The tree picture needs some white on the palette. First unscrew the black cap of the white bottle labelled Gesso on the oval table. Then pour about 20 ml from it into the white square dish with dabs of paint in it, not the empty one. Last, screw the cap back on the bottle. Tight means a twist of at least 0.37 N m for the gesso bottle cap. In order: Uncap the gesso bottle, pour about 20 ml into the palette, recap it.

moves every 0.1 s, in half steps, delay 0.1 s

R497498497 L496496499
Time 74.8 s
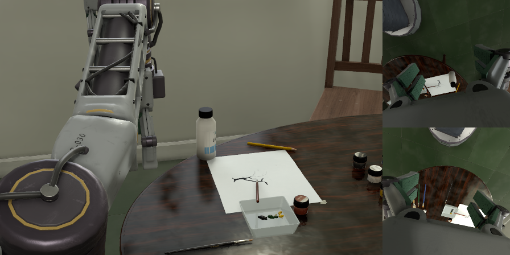C526 R475609455500600500481500598112e465578358 L446598561500600500481500598112e345548562

L500500500503506497500
L506508503508514494500
R499496499 L514522506517528489500e497516503
L523532509525544483500e490498499
L530540510533554479500e484486496
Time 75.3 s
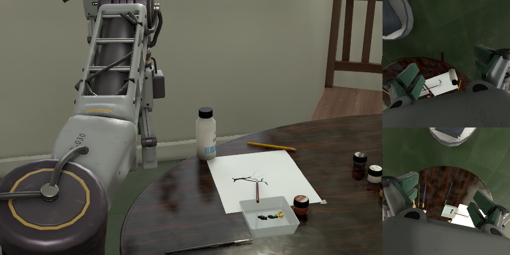C526 R475609455500600500481500598112e465578359 L449603563508599510501490599112e344550562

L534544511537560480500e484484496
L535546507541564482500e490500499
L535546507544564485500
L535540504547562487500
L534540503550560490500
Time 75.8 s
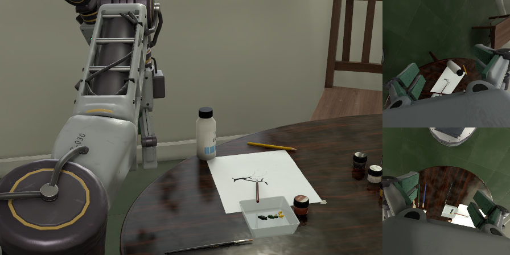C526 R475609455500600500481500598112e465578359 L460617566536586535551450570112e341547561

L533538499551558492500
L530536496552556493500
L528534494554552497500
L524536493555550499500
L524536490557548500500
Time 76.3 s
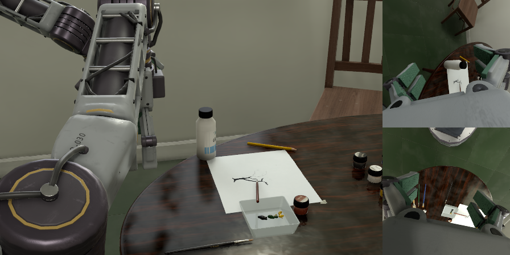C526 R475609455500600500481500598112e465578359 L468626565557567548569430516112e344551562

L521534487559546503500
L521532484561542504500
L518530482564540507500
L514534480566540507500
L513534479568538509500
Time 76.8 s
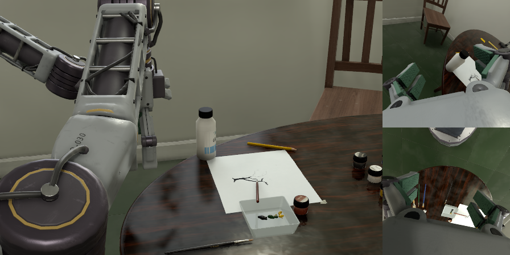C526 R475609455500600500481500598112e465578359 L474635562574542553567444451112e344570563

L513538476569534510500
L514538475569532510500
L518544479565528511500
L530550493552520510500
L538554502537514506500
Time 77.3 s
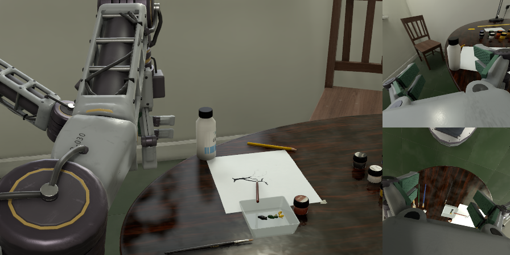C526 R475609455500600500481500598112e465578359 L479647557584521549552492415112e344593559

L533542507518508501500
L521526507506504500500
L510508504
hold
hold
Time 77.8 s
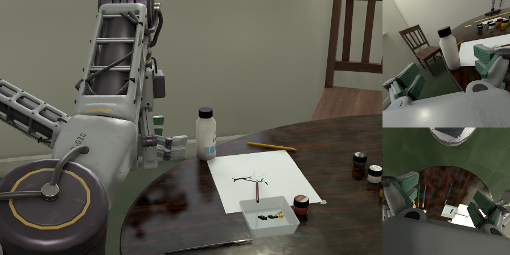C526 R475609455500600500481500598112e465578359 L485654559586517548548500412112e346603555

hold
hold
hold
L497494500
L496492499
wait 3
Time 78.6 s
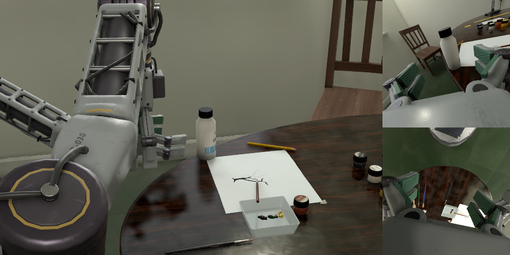C526 R475609455500600500481500598112e465578359 L484654559586517548548500412112e346602556

L514500503
L533504510
L549508519
L559510526500500500483
L559510526
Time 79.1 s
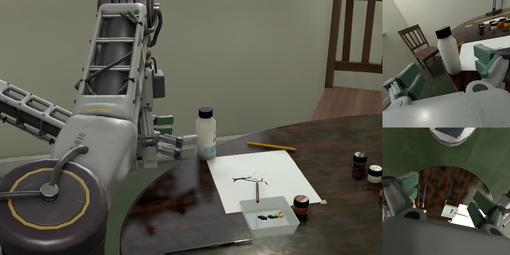C526 R475609455500600500481500598112e465578359 L496657564586517548549500413109e352610552

L552508521500500500462
L535504513
L520500506
L508498500
hold
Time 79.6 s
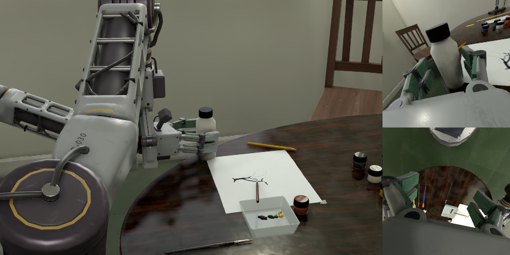C526 R475609455500600500481500598112e465578359 L503658567586517548548500413074e359615549

hold
L497496500500500500462
hold
hold
hold
L497496497
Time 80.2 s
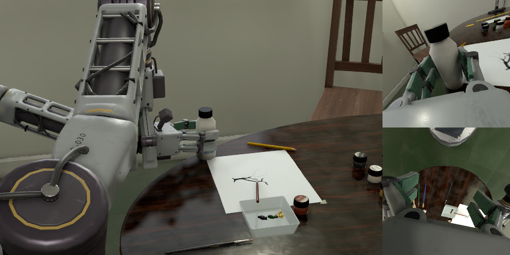C526 R475609455500600500481500598112e465578359 L503658567586517548548500413047e359615549

hold
hold
hold
L500480497
L501462499
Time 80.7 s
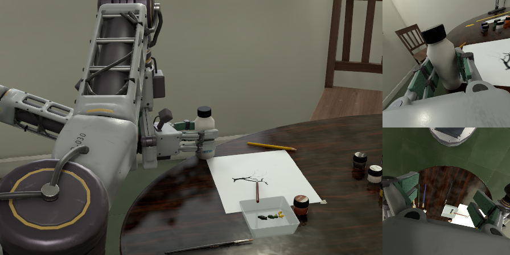C526 R475609455500600500481500598112e465578359 L503658567586517548548500413046e358614549

L499440499
L496432499
L496436499
L500452497
L503472497
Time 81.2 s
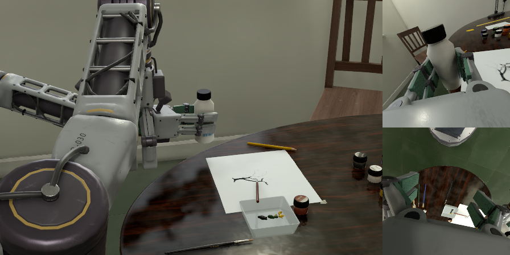C526 R475609455500600500481500598112e465578359 L503645567586518548548500413046e357607554

hold
hold
L497496497
hold
hold
L497494497
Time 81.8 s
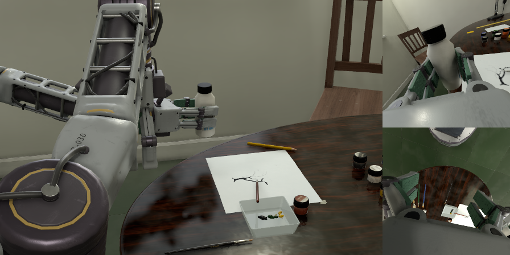C526 R475609455500600500481500598112e465578359 L503643567586517548548500413046e357606554

hold
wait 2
R501498501500508500500e501486504 L497496480500498500500
R506500508500520500494e503470506 L496496459500496500500
R516502518501538499500e504450513 L493498431500494500500
R521504527501552499489e500466525 L490498411500492500500
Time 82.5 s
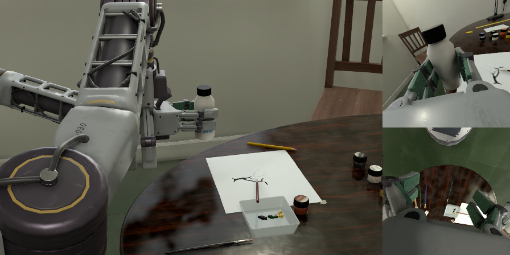C526 R477610458500600500496500600106e466572360 L503643559585518550551500414046e358609553

R525502534500562500500e496484538 L489496395500490500500
R525504537501564501493 L488488394501488499500
R524508535501564499500 L485496391500488500500
R524504535501566499494 L485490385501488499500
R524504535501566499500 L482492385501490499500
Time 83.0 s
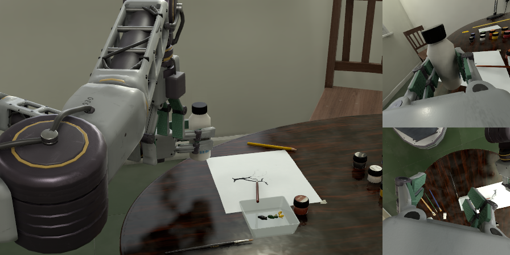C526 R484612468499600500552501586085e464571370 L499643531579518558559500419046e364623543

R525504537501566499494 L482494385501490499500
R524504538501564499500 L486496387500488500500
R524504535501564499494e484492549 L492496384500488500500
R524504533501564499500 L493494385500490500500
R524502530500562497494 L493492391501490499500
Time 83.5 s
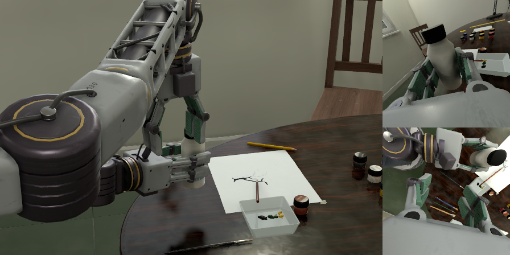C526 R492613477499600499593502537078e460570382 L497643501573520566567499426046e374636525

R520504531503554497500 L492496404501492499500
R515512535504546496484 L483484404511488500500
R511508517503532497500 L492494443
R506500508503518497500 L497494469500498500500
R500498503500508497500 L497496486
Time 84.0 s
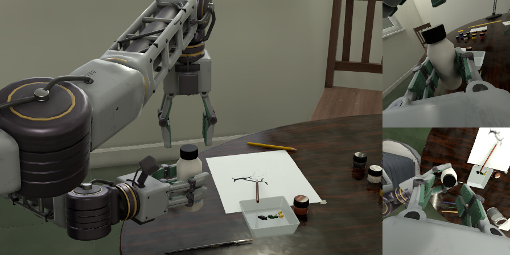C526 R495615483499600500600501508060e456569391 L495642484570518570571500429046e381642512

hold
L499496499501500499500
hold
hold
hold
hold
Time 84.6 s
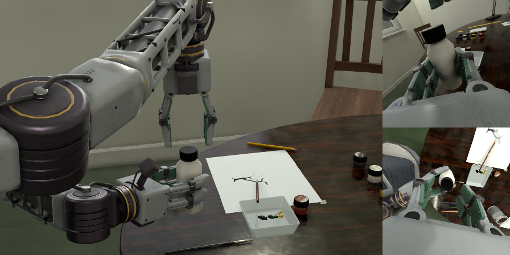C526 R495615484500600500600500507060e456569391 L495642484570517570571500429046e381642512

R496496496
R496494496 L499498499
R497494494
hold
hold
L499496499
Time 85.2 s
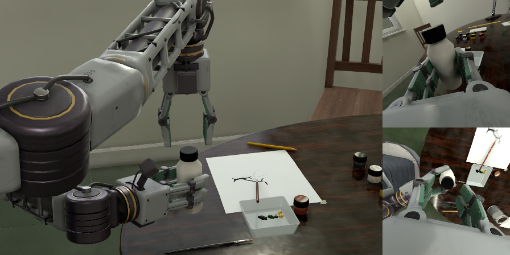C526 R495615483500600500600500507060e457569390 L495642484570517570571500429046e381642512

R496500499501500501503
R497510500
R500522503500500500493
R501530501
R499532499501500499487
R497526497
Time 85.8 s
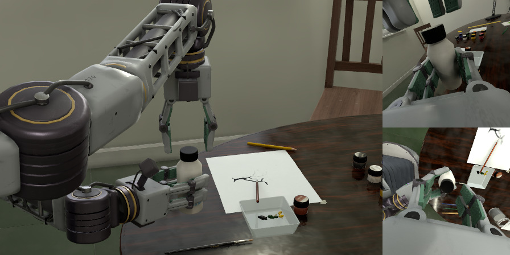C526 R496620484500600500600500507049e456573391 L495642484570517570571500429046e381642512

R496516496
hold
R497500497
R497498497500500500468
hold
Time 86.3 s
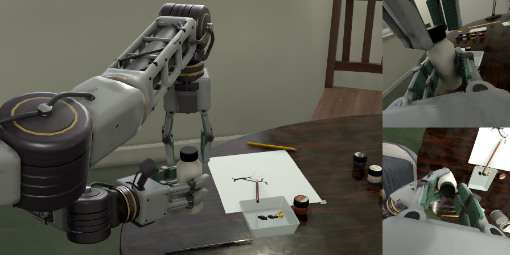C526 R495624484500600500600500507048e456574391 L495642484570517570571500429046e381642512

hold
hold
R497496497
hold
hold
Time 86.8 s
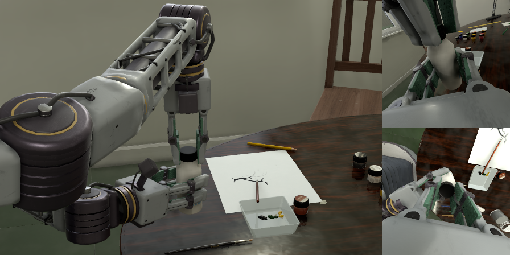C526 R495624484500600500600500507030e456574391 L495642484569517570571500429046e381642511

R496496499500484500500e497492506 L500496497500502500500
R496496499500466500500 L499496496500506500500
R497494497500444500500 L500496494500512500500
R497496497500426500500e499490507 L500498497501518501500
R499496499500416500500e499480507 L500498497501520501500
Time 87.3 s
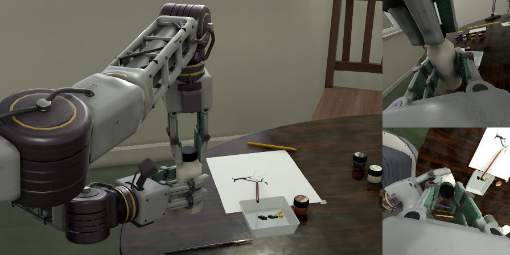C526 R496624484500600500594500533030e456572391 L495642484572517568569500427046e380641514

R499494499500414500500 L500498497499520501500
R499494499500414500500e496490507 L499496496499518501500
R497494500500416500500 L497496497500516500500
R497494500501418499500 L499498496500516500500
R497494500501418499500 L497498497501516501500
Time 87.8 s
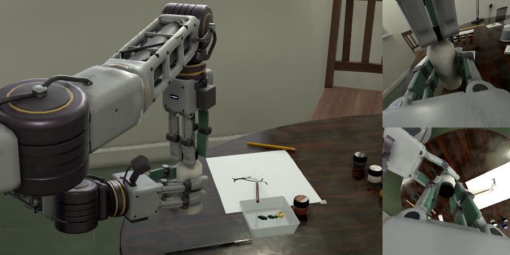C526 R496624484500600500538500593030e456570391 L495642484582517554555499416046e375638522

R497494500501416499500e499494507 L497498497501516501500
R497494503500416500500 L497498497500516500500
R497494503500416500500 L497498497500516500500
R499492501503418500500 L499496496501516501500
R497492500503418500500 L499496496503516500500
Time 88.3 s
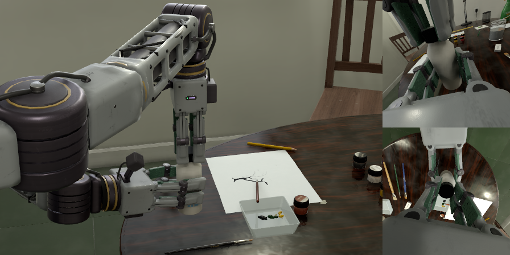C526 R496624485500600499471501596030e456569392 L495642484589518543544499410046e371634529

R496494499501416499500e499494507 L499496496500516500500
R494494500501414499500 L499496496500516500500
R494494500501414499500 L499496496500516500500
R494494500503416500500 L499498496500516500500
R496494501501418501500 L499496496501516501500
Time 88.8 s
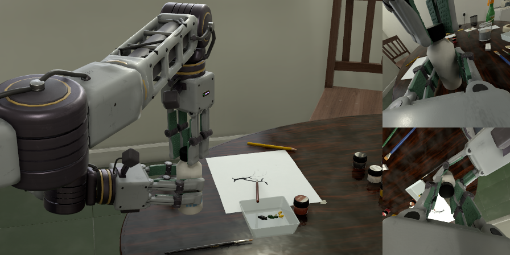C526 R495624484500600499409501542030e456569391 L495642484594517529529500404046e367629536

R496494501501416501500e494494506 L499496496501516501500
R494494500503414500500 L500496497500518500500
R494492500501414499500 L500496497501518499500
R494494500501414499500 L499496496500516500500
R494494500501414501500 L499498496501516501500
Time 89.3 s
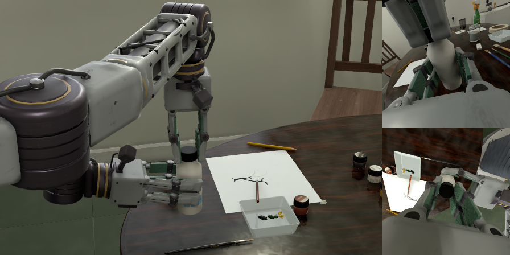C526 R495623485501600499406500466030e456568391 L495642484597517514515499401046e364623542

R496494499501414501500e497498506 L499498496501516501500
R494494500503414500500 L500496497501518501500
R494494500503414500500 L500496497501518499500
R494494500500414500500 L499496496501516499500
R496494499500414500500e496492507 L499496496501516501500
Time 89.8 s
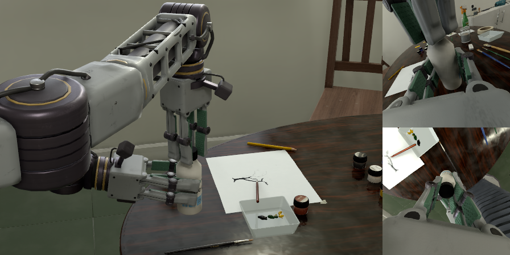C526 R495624484501600499457500410030e456568391 L495643484599517500500500400046e362617547

R496492499501412501500 L500496494501516501500
R497492497501412501500 L500496494503518500500
R496492499500414500500 L500498494503516500500
R496490499501416499500 L499498496503516500500
R496490499501416501500 L499498496503516500500
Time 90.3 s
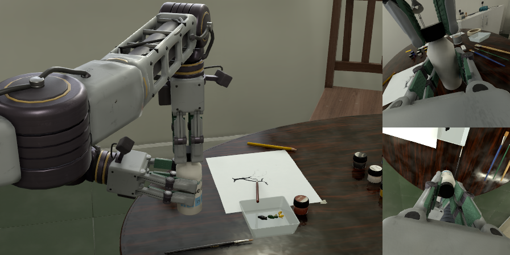C526 R495623484500600499526499404030e457567390 L495642484598517487487499401046e360611551

R497488497501420501500e497494508 L499500496501516501500
R497488500500428500500e494488508 L500498497501514501500
R497488500501442499500 L499498499503512500500
R497490500501468499500
hold
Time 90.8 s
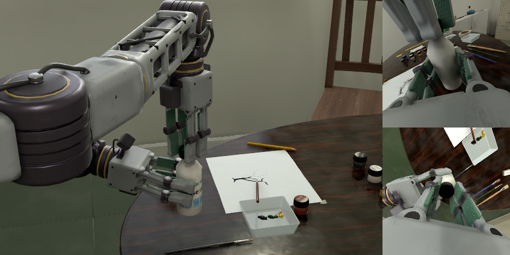C526 R495622484500600500578500437030e457566390 L495643484595518475475500403046e359609553

R497496497500498500500
hold
hold
R497488497
R497478497
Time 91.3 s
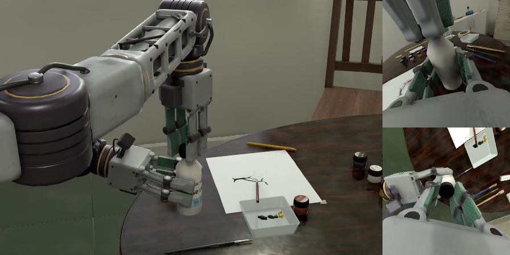C526 R495622484500600500579499439030e457566390 L495642484595517475475500403046e359609553

R497466497
R496456496
R497450494
R497450497
R499460499
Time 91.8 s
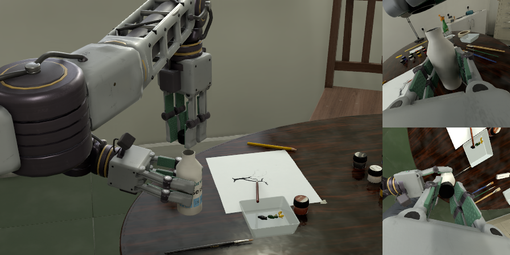C526 R495612484501600500579500439030e457561390 L495642484595518475475500403046e359608553

R497472497
R499484496
hold
hold
hold
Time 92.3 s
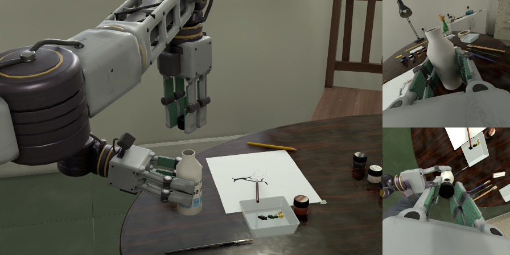C526 R495608484500600500579500439030e456560390 L495642484595518475475500403046e359608553

L508496494494496500500
L521498493487490499500
L541498490477482500500
L555498487469474500500
L561494485463472503500
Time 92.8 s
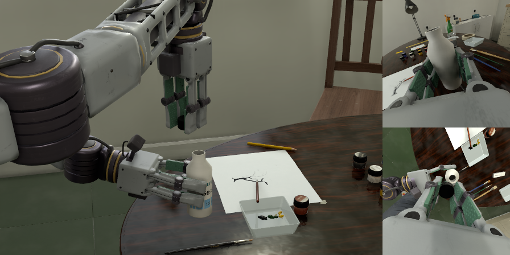C526 R495608484500600500579500439030e456560390 L505643482598514486489482402046e364618546

L557494486459472504500
L552496487458474506500
L550500487455476506500
L550498487456478507500
L548500486455478508500
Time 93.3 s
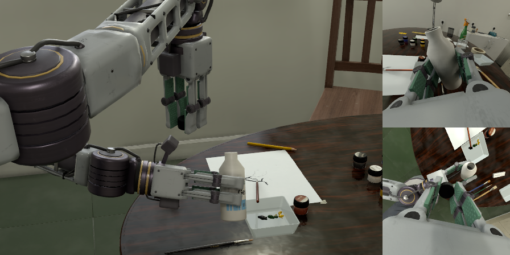C526 R495608484500600500579500439030e456560390 L519643479598517502511446417046e375631531

L548500486455480511500
L545502486453482513500
L544500487453484513500
L541500487456486513500
L537500489463490511500
